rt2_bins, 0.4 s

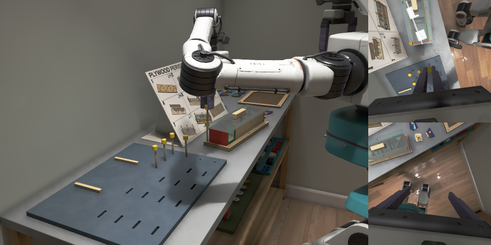R 336 -163 295, 0 0 -100, 0 -100 0, 128. L 367 376 190, -4 1 -100, -91 -41 3, 15. Base. Camera -465 907 483, 83 -45 -34, -48 -88 -2

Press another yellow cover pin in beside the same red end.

0 128 128 128 128 128 128 0 138 66 128 127 123 128 255 128 128 128
